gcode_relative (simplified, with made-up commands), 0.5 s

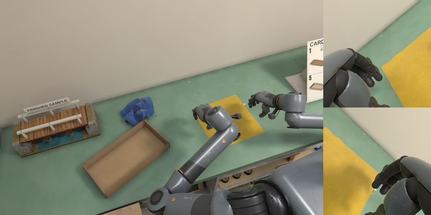R 489 -161 81, 15 1 -99, 98 9 15, 45, tips 17 16 124, 26 77 125, 6 77 125, -15 77 121. L 520 86 97, 9 -1 -100, -99 8 -9, 44, tips 17 -16 124, 26 -77 125, 6 -77 125, -15 -77 121. Camera -50 464 1027, 60 -19 -77, -38 -92 -7

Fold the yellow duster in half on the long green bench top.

T1 G91 G1 X27.1 Y-8.1 Z21.2 A-0.4 B4.6 C-2.3 S44.7
T2 G91 G1 X0.0 Y0.0 Z0.0 A0.0 B0.0 C0.0 S44.3
